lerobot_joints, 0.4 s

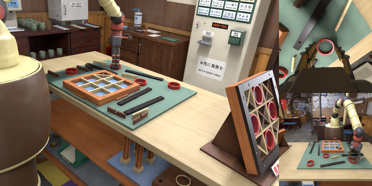R joints -9 46 30 55 0 49 -126, 754 118 43, 0 0 -100, 70 71 0, 68. Torso joints 282. Base. Camera -249 -889 507, 71 56 -42, 65 -76 8
{"j1.pos": -9.2, "j2.pos": 45.9, "j3.pos": 29.5, "j4.pos": 55.4, "j5.pos": -0.1, "j6.pos": 49.0, "j7.pos": -126.2, "grip.pos": 51, "t1.pos": 282.0, "forward.pos": 0.0, "left.pos": 0.0, "turn_left.pos": 0.0}

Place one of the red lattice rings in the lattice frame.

{"j1.pos": -9.2, "j2.pos": 45.8, "j3.pos": 29.4, "j4.pos": 55.4, "j5.pos": -0.1, "j6.pos": 49.3, "j7.pos": -126.1, "grip.pos": 45, "t1.pos": 281.9, "forward.pos": 0.0, "left.pos": 0.0, "turn_left.pos": 0.0}
